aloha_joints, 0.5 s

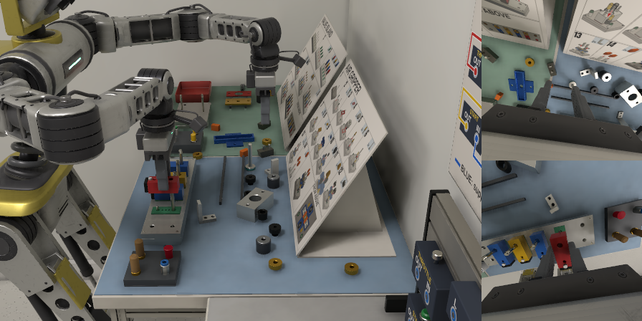R joints 100 47 -100 130 -87 84 79, 323 -145 104, 0 0 -100, 6 -100 0, 27. L joints 88 30 -82 80 -93 97 -127, 518 148 127, 0 0 -100, 6 -100 0, 39. Torso joints 405. Base. Camera 583 -1149 676, -9 88 -46, 100 8 -3
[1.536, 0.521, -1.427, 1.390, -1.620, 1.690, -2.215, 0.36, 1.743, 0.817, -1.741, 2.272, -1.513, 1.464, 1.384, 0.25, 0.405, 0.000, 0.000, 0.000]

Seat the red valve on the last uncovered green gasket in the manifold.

[1.536, 0.521, -1.427, 1.390, -1.620, 1.690, -2.215, 0.36, 1.647, 0.807, -1.805, 2.263, -1.649, 1.402, 1.399, 0.13, 0.405, 0.000, 0.000, 0.000]
